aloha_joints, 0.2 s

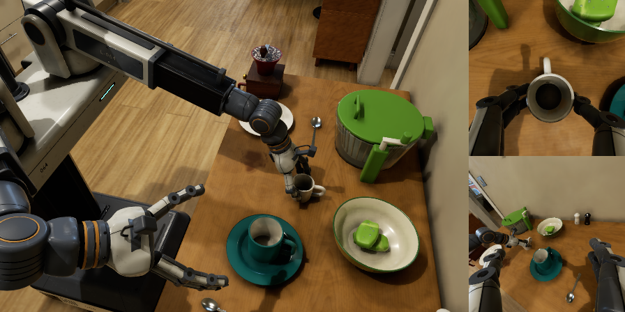R joints 35 95 5 61 -75 29, 577 -284 319, 73 52 -44, 46 -85 -24, 126, tips 0 -75 146, 12 74 147, -12 74 147. L joints -10 77 159 -3 -48 95, 724 65 44, 48 -4 -88, -10 -100 0, 55, tips 0 41 146, 12 -31 147, -12 -31 147. Torso joints 630. Camera 685 -513 781, -17 64 -75, 97 25 0
[-0.166, 1.342, 0.159, -0.048, -0.839, 1.661, 0.44, 0.000, 0.041, 0.146, 0.012, -0.031, 0.147, -0.012, -0.031, 0.147, 0.606, 1.661, 0.005, 1.067, -1.306, 0.512, 1.00, 0.000, -0.075, 0.146, 0.012, 0.074, 0.147, -0.012, 0.074, 0.147, 0.630]

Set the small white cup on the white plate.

[-0.166, 1.342, 0.159, -0.048, -0.839, 1.661, 0.32, 0.000, 0.034, 0.145, 0.012, -0.026, 0.146, -0.012, -0.029, 0.146, 0.606, 1.661, 0.005, 1.067, -1.306, 0.512, 1.00, 0.000, -0.075, 0.146, 0.012, 0.074, 0.147, -0.012, 0.074, 0.147, 0.630]
